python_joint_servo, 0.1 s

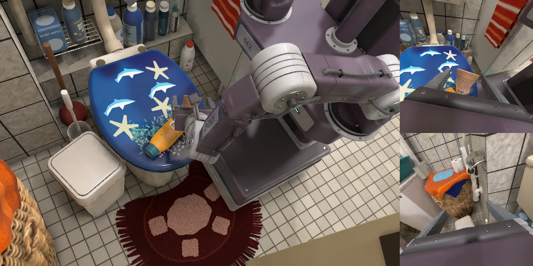R joints 38 -6 143 101 38 54, 443 -286 842, 86 9 -50, 7 -100 -5, 110. L joints -14 64 101 68 58 17, 320 -92 550, -37 -72 -59, -89 45 1, 88. Torso joints 380. Camera 654 297 1361, -33 -32 -89, -86 49 15
right.servo_j([0.660, -0.103, 2.498, 1.769, 0.659, 0.938])
right.gripper.move(0.110)
left.servo_j([-0.252, 1.124, 1.764, 1.183, 1.015, 0.298])
left.gripper.move(0.088)
torso.move(0.380)

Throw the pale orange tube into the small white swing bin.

right.servo_j([0.661, -0.103, 2.498, 1.769, 0.660, 0.938])
left.servo_j([-0.266, 1.134, 1.767, 1.208, 1.005, 0.283])
